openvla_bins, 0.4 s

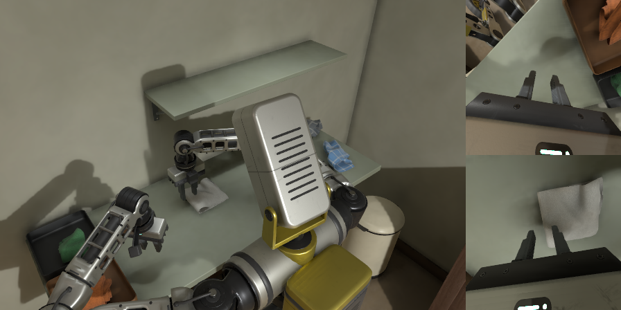R -148 129 1267, 0 80 60, 79 -37 49, 34. L -221 246 1027, 5 66 75, -98 -13 17, 31. Base. Camera 917, 0 -80 -60

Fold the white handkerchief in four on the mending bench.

128 129 129 128 128 128 79 128 128 128 128 129 129 72 128 128 128
